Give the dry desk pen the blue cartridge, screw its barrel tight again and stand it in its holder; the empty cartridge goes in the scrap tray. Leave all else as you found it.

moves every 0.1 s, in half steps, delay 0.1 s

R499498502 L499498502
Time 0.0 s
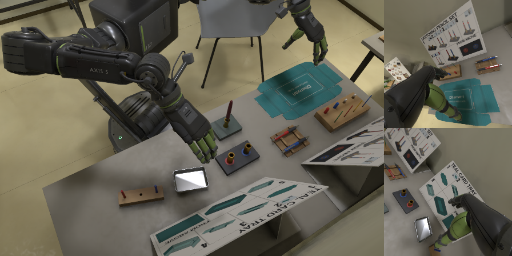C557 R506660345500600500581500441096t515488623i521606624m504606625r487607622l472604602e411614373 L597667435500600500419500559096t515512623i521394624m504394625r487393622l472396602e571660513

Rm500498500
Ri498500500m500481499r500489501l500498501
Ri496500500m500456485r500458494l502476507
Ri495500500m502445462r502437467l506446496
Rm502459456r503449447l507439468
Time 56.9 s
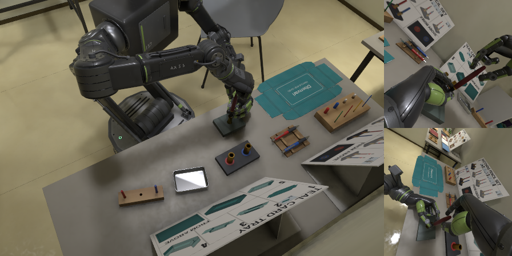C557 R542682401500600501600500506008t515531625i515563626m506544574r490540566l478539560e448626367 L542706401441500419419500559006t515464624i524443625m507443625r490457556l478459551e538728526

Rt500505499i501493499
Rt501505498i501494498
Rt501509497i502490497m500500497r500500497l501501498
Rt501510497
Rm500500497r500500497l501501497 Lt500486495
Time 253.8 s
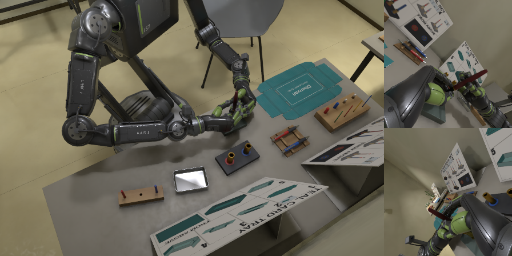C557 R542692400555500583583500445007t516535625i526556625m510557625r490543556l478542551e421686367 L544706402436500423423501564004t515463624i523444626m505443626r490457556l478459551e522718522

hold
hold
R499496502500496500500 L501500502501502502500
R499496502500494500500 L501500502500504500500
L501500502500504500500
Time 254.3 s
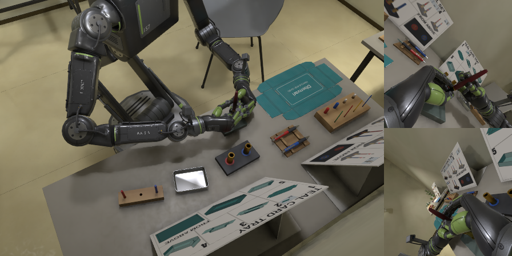C557 R542692400554500584584500446007t516535625i525556625m509558625r490543556l478542551e421685367 L544706402435500424424500565004t515463624i523444626m505443625r490457556l478459551e522718521

hold
Rt508537481
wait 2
R499496502500502500500 L501500504500498500500
R499496502500504500500 L499500504500494500500
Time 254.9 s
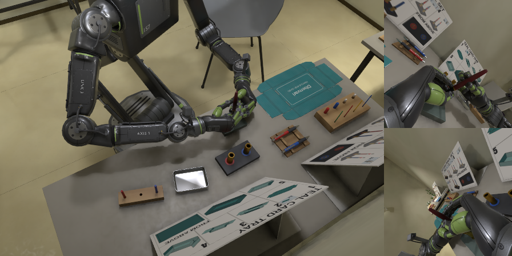C557 R542692400553500585585500447007t516535625i525556625m509557625r490543556l478542551e421685366 L544706402434499425425500566004t515463624i523444626m505443625r490457556l478459551e523718521

R499496502498506501500 L499500504500492500500
R497496503498506501500 L499500502500494500500
R497498503500508500500 L501500502500494500500
L501500502500492500500
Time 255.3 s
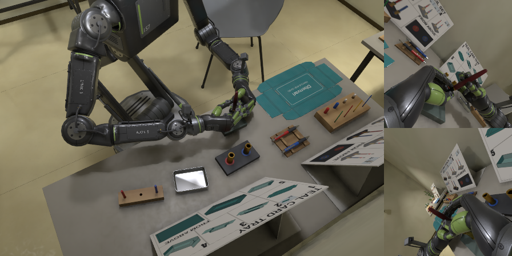C557 R542692400557501582582500443007t516535625i525556625m509558625r490543556l478542551e420686367 L544705402438499422422500562004t515463624i523444626m505443625r490457556l478459551e522718522

R499496504500504500500
hold
hold
hold
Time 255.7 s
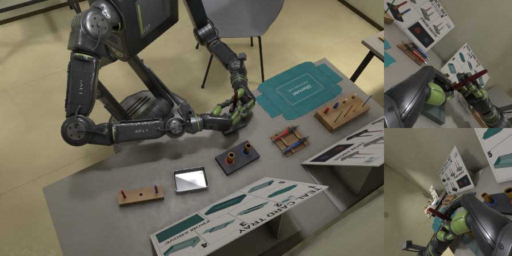C557 R542692400560501580580500440007t516535624i525556625m509558625r490543556l478542551e419687368 L544706402440500420420501560004t515463624i523444626m505443625r490457556l478459551e521719523

Rt507531486i496486494m496485492 Lt504470487i497517493m500514493l500499499
Rt507527489i497488496m497487494 Lt503474489i498514494m500512494
Rt507523491i497489496m498489495 Lt502478491i498513495m500511495
Rt507521492i498490496m500491496 Lt502480492i498512495m500509495
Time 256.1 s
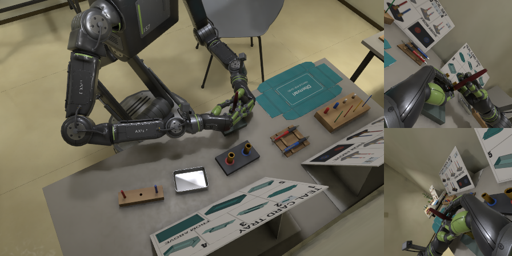C557 R542692400559501580580500441007t516535624i524557626m506558626r490543556l478542551e419687368 L544706402440500420420500560005t515463625i523444626m506443625r490457556l478458551e521719523

Rt506519493 Lt502481493i498511496m500509496
Rt506518494i498491497 Lt502482494i498510496m500508496
Rt505517494m500491496 Lt501483494m499507497
Rt505516494m500492496 Lt501484494i498509496
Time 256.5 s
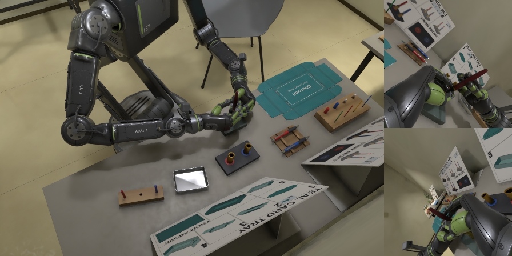C557 R542692400559501580580500441008t516535625i524558626m505559626r490543556l478542551e419687368 L544706402440500420420500560005t515464625i524444626m507444625r490457556l478458551e521719523

Rt506519493i498490496m500490495 Lt501480493i498510496m499508496l500501501
Rt506530486i497484493m499485492r500499501l501500501 Lt503469486i497516493m499513493r500501501
Rt507536482i496481491m499482490 Lt504463481i496519491m499516491
R501500502r500500499l501500500 Lm499517491
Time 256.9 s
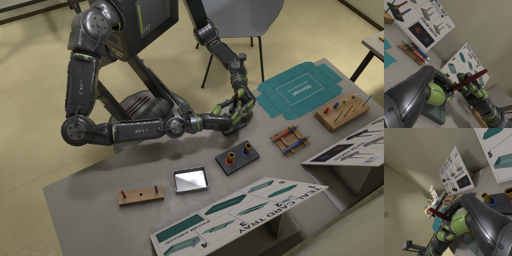C557 R542692400560501580580500440007t516535624i524557625m505558625r490543557l478542551e419687368 L544706402440500420420500560005t515464624i524445626m506444625r490457556l478459551e521719523

Rr500501499 Lr500499499
R499500502500500500500
R499500502
hold
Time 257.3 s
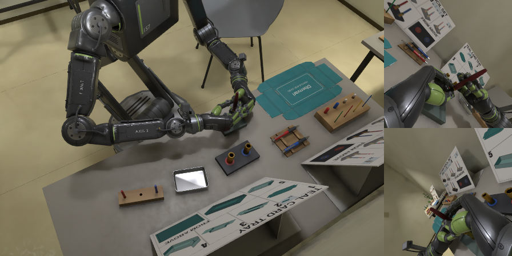C557 R542692400559500580580500441007t515536624i520557625m504558625r490543556l478542551e420688369 L544706402440500420420500560004t515463624i524445626m506444625r490457556l478459551e521719523

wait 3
Rt507535483 L501496502500500500500
hold
hold
R498500501501498502500 L501496502500502500500
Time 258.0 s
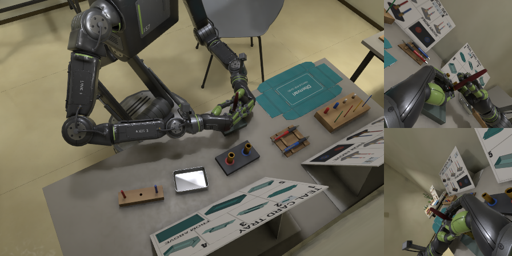C557 R542692400559500580580500441007t515536624i520557625m504558625r490543556l478542551e420688369 L544706402440500420420500560004t515463624i524445626m506444625r490457556l478459551e521719523

R498500501501494502500t506535483 L501494502500506500500t506464482i495519491l501499499
R500500500500492500500 L501496502498508501500
R501500502500492500500 L502496501498506499500
R501500502501494502500 L501496502499506498500
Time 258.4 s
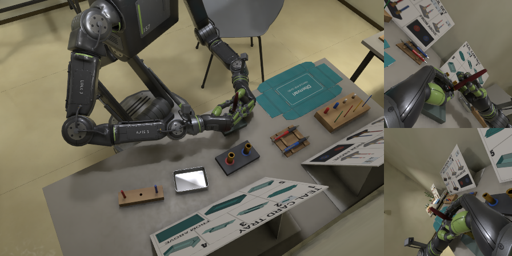C557 R542692400556500583583500444007t515536624i520557625m504558625r490543556l478542551e421686368 L544706402437500422422499563004t515464624i525445625m506444625r490457556l478458551e522718522

R498500501501494502500 L501494502500506500500
hold
Rt505535483m501483491
hold
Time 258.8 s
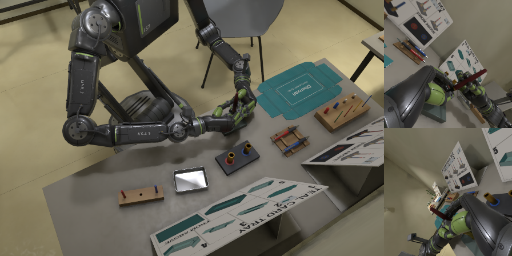C557 R542692400553500585585500447007t515536624i520557625m504558625r490543556l478542551e422685366 L544706402435500424424500565004t515464625i525445625m506444625r490457556l478458551e523718521

hold
R501500502498496501500t503535482i500482492m496482490 L501496502500504500500
R501500502498494501500 L500498500498506501500
hold
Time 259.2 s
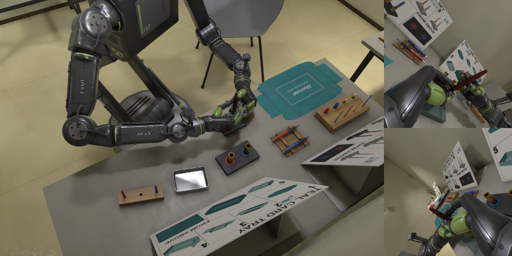C557 R542692400552500585585500448006t516536624i521557625m509558625r490543556l478542551e422684366 L544706402434500425425500566004t515464625i525445625m506444625r490457556l478458551e524718521

R501500502i497485494m498482491 L499496502500502500500
Lt506463481i494519491m499515492
hold
hold
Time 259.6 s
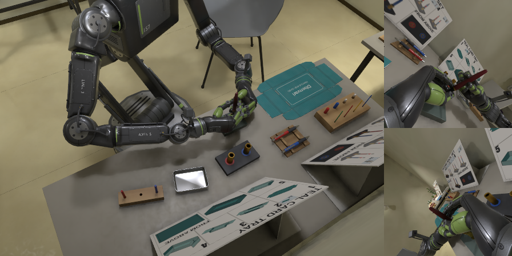C557 R542692400551500586586500449006t516536624i525556625m509558625r490543556l478542551e423684366 L544706402432500426426500568004t515464625i526445625m506444625r490457556l478458551e524718520

hold
R500500500500496500500 L499498502500504500500
R500498500500494500500 L501496502500506500500
hold
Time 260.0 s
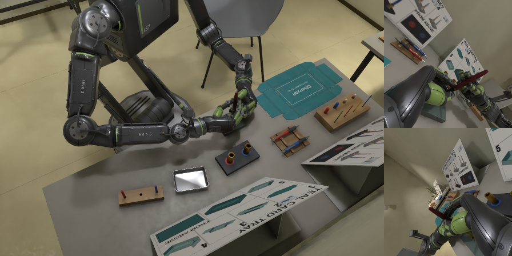C557 R542692400550500587587500450006t516536624i525556625m509558625r490543556l478542551e423683366 L544706402432500427427499568004t516464625i527446625m506444625r490457556l478458551e524717520

Li492520490
L499496504498500499500
Rt503535483m496481490
R501498502
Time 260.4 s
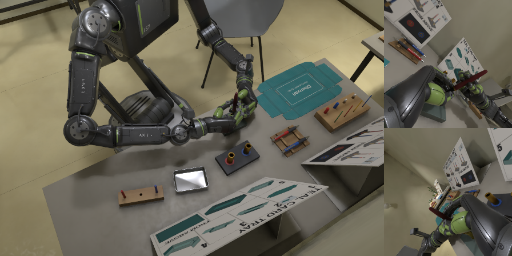C557 R542692400549500587587500451006t516536624i525556625m509558625r490543556l478542551e423683365 L544706402431500428428500569004t515464624i523445625m506444625r490457556l478458551e525717520

hold
R501498502500496500500m501483492 L501498502500504500500
R501498502500494500500 L501498502500506500500
R501498502500496500500
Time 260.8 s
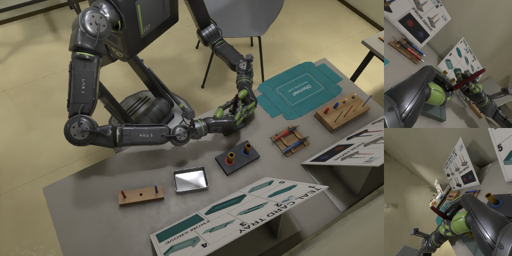C557 R542692400548500588588500452005t516537624i525556625m503558625r490543556l478542551e424683365 L544706402430500429429500570004t515464624i522445625m506445625r490457556l478458551e525717519

hold
Rt503533483i496484493m499482490
hold
hold
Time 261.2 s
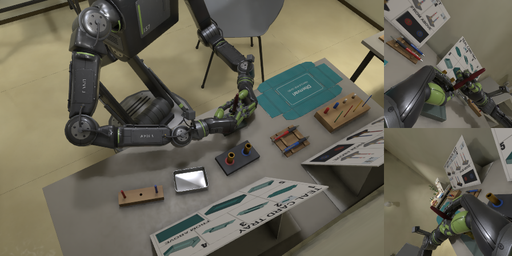C557 R542692400546500589589500454005t516537624i525557625m507558625r490543556l478542551e425682365 L544706402429500430430500571004t515463624i522445625m506445625r490457556l478458551e525717519

R500498500500498500500t503525486i496487494m497488494 L501498504500504500500m499512494
R500496500500494500500i496488495 L501498504500506500500
hold
R500498500t503526486i497486494 L502498506
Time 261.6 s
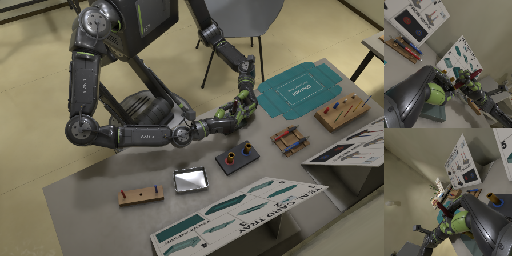C557 R542692400544500590590500456000t516546621i523553624m509552623r490543556l478542551e425682364 L544706402427500432432500573004t517463624i522443626m504446624r490457556l478458551e526717518

hold
Ri498484493 Lt503464481
hold
R499500502498504501500t500498501i502500500m498500501r500497510l501498509 L501498504498498501500
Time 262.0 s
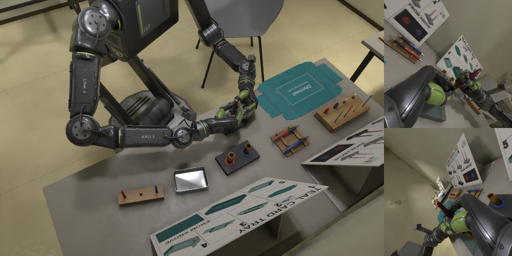C557 R542692400544500590590500456000t516546621i521553625m508552623r490543556l478542551e426681364 L544706402427500432432500573004t517463624i522443626m504446625r490457556l478458551e526716518

R499498502498506501500t501511496i499495497m497495498r500497508l501498507 L500498506498494501500
R499498502500508500500t503522489i497489495m497489495r500499503l500499503 L500498506500492500500
R499498502500508500500t502521490i497489495m499489494r500500497l500500498 L499498504500492500500
R498498501500508500500t503522489i497488495m500489494 L500498506500492500500t502465482
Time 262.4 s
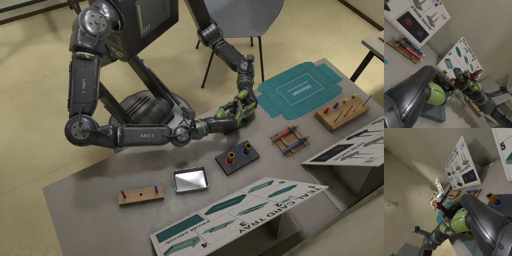C557 R542692400547501588588500453000t516546622i523553624m505552624r490541563l479540557e424682365 L544706402429500429429500571003t516463624i522443626m504445625r490457556l478458551e525717519

R496498501500508500500t504524487i497486494m500488493r500500497l501501498 L500496506500492500500
Rt504526485i497485493m498487492l501501498
Rt504526485r500501497l500501498
Ri499484493l500500498
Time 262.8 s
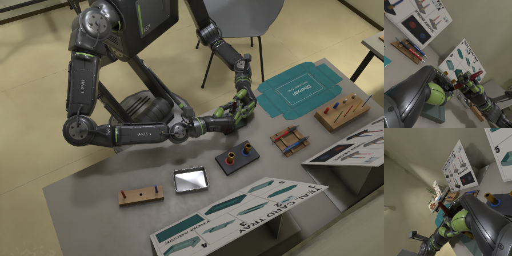C557 R542692400552500586586500448000t514548621i521554625m503550623r490541559l479540554e422684366 L544706402433500426426499567004t515463624i522443626m504445625r490457556l478458551e524718521

Rr500501498l500500498
Rt505522488i499486494m502489494l500501498 L502496506498500499500t501468484i498521491m502511495
Rt503517492i497490496m502492496r500501499 Lt500473488i498518492m502508496
Rt502513494i497492496m502494497 Lt500477490i501517493m502507497
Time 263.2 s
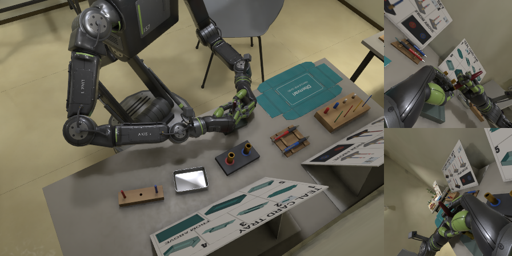C557 R542692400552500586586500448000t515549621i524552624m503549623r490542557l479541552e422684366 L544706402433500426426500567004t515462624i520443626m504445625r490457556l478458551e524718521

Rt503509496i499492496m503496498r499501499 Lt500480492i504516494m500505498
Rt501508497i498492497 Lt498482493i500515494m500504498
Rt501507497i498492497m500497498 Lt497483494i497514495m500503499
Rt500506498i498493498m500497499 Lt497483494i497513495
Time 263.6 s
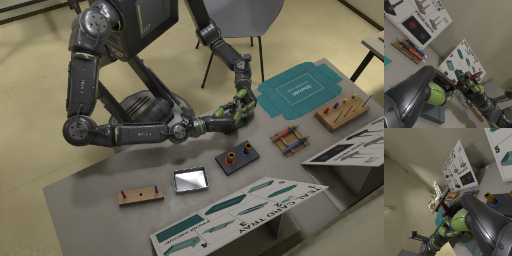C557 R542692400551500586586500449000t516549621i524554625m506549623r490543556l478542551e422684366 L544706402433500426426500567005t515463624i525443626m506445626r490457556l478458551e524718521

Rt500506498 Lt497484494i497512495m500502499
Rt500505498i498494498m500498499
Rt500504498i499495498 Lt497485495i497512496
Rt500502499i500498499m500499499 Lt497486495i498511496m500502499
Rt500499500i500501500m500501500 Lt498487495
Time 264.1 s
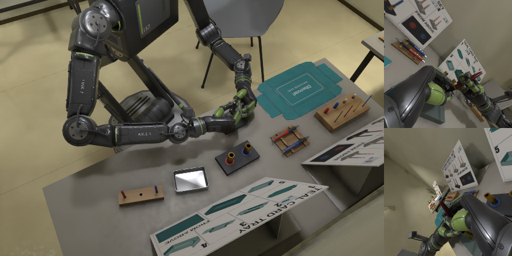C557 R542692400552500586586500448000t517548621i524554625m506549623r490543556l478542551e422684366 L544706402433500426426500567005t515464625i524442626m507444626r490457556l478458551e524718521

Rt500497500i500503500m500504500
Rt499490501i500507500m500511500r500499502l500499501 Lt498488496
Rt498478503i500516501m501522502r500500504l500499503 Li498510496m500501499
Rt498478503i499514500m500519502r500499504l500499503
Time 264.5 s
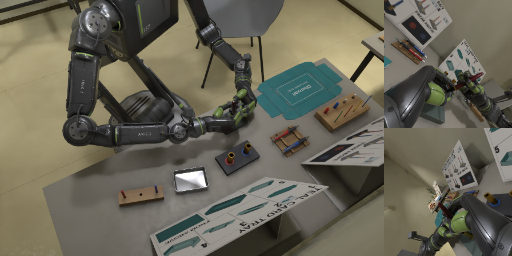C557 R542692400552501586586500448001t517541622i525560625m506556623r490542557l478541551e422684366 L544706402433500426426500567005t514464625i524444626m507444625r490457556l478458551e524718521

Rt498481501m500512501r500498506l501499505 Li498508497
Rt499491500 Lt500487496
Rt500497500r500499505l500500503 Lt501487496m499502500
Rr500500502l500500502
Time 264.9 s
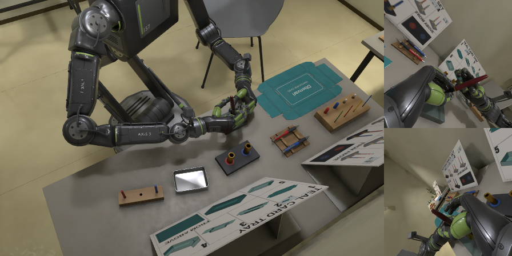C557 R542692400552501586586500448036t515520624i524572625m506572625r490540563l479540557e422684366 L544706402433500426426500567005t513465625i524445625m507444625r490457556l478458551e524718521

Rr500500502l500500502
hold
R502498506
R504498507l500499501 L501500502500500500500
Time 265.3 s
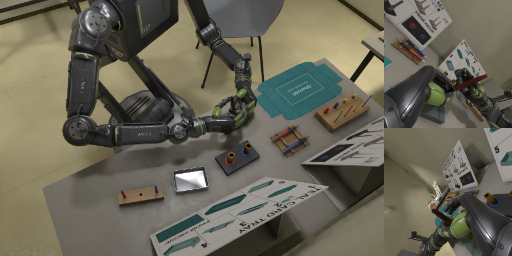C557 R542692400552501586586500448036t515521624i524572625m506572625r490540566l478540559e422684366 L544706402433500426426500567005t513465625i524445625m506444626r490457556l478458551e524718521

R505498509
R503500510 Lt502487496
R503498510 L501498504
R504496507 L502498506
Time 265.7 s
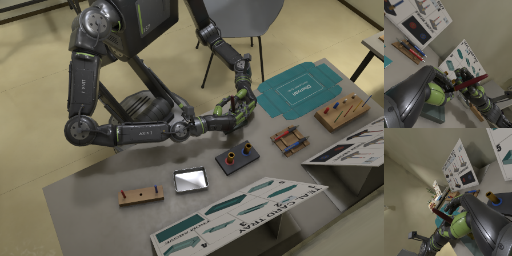C557 R543692402552500586586500448036t515521624i524572625m506572625r490540566l478539560e423684366 L544706402433500426426500567005t513465625i524445625m506444626r490457556l478458551e524718521

R504496507l501500500
R504498507 L501500504
R504498507
R502498508 Lt503487496i499507498m500503498
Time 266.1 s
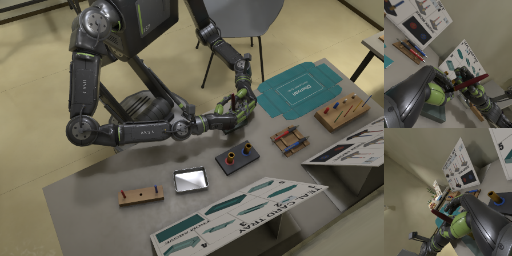C557 R544692403551500586586500449036t515521624i524572625m506572625r490540566l479539560e424684366 L544706403433500426426500567006t514465625i524445625m506443626r490457556l478458551e523718521

R502498506 L501498504
hold
hold
hold
R496498499t500505500i500495500m500496500
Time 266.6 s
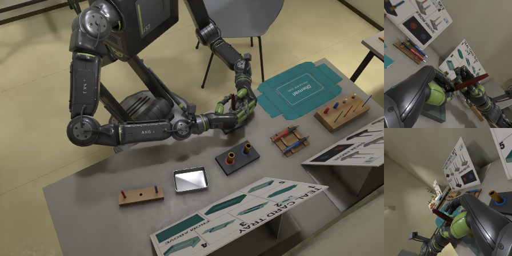C557 R544692403552501586586500448036t515521624i524572625m506572625r490540566l479539560e425685366 L544706403433500426426500567006t514465625i524445626m506443626r490457556l478458551e523718522

R493500496
R492500492t500505500i500495500m500496500
R489498489t500501500i500499500m500499500
R487498491t500505499i500497499m500498499r500500499l500500499
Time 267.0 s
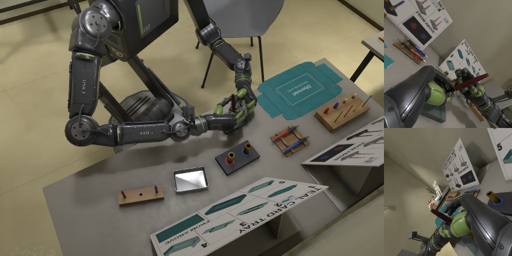C557 R543692402552500586586500448026t515526624i524567625m506568625r490540566l479539560e424684366 L544706403433500426426500567006t514465625i524445626m506443626r490457556l478458551e523718522

R488498495t500502500i500499500m500498500r501500500l500501500
R491498496t500503500i500498500m500499500 Lt504487496
R495498495t500506499i500497500m500497500r500501498l500500498
R497496497t500501500i500499500m500499500r499500500l500499500
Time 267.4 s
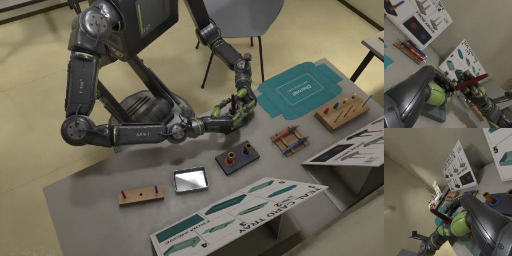C557 R540692400552501586586500448021t515529624i524565625m506566625r491540566l479540560e421683366 L544706403433500426426500567006t515465625i524445626m506443626r490457556l478458551e523718522

Rt500498500i500501500
Rm500501501l500500501
Rr500500501
hold
hold
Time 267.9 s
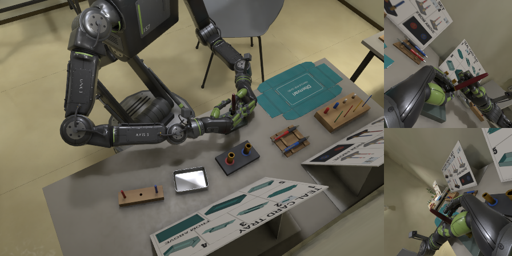C557 R540692399552501586586500448022t515528624i524565625m506566626r490540566l479539559e421683366 L545706403433500426426500567006t515465625i524444626m506443626r490457556l478458551e523718522

Rt500504500i500496500m500494499
hold
Rt500504500i500495500m500495500
Rt500503500i500495500m500496500
Rt500503500i500495500m500496500
